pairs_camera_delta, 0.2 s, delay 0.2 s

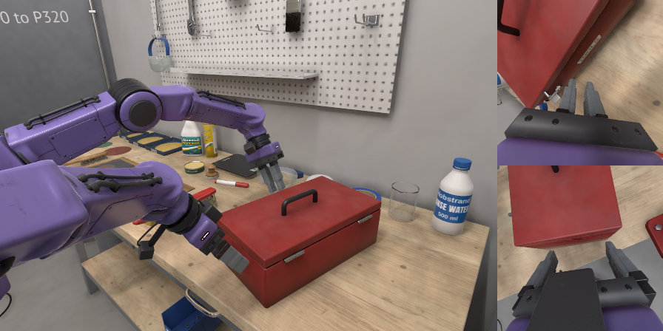R -44 168 593, 51 62 60, 56 29 -77, 94. L 80 61 861, 37 93 5, -79 28 55, 19. Camera 493, -4 -92 -38

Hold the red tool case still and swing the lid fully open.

R: position x=+0 y=+0 z=+0 | L: position x=-28 y=+5 z=-19 rotation rx=-17.4 ry=-9.0 rz=+1.0
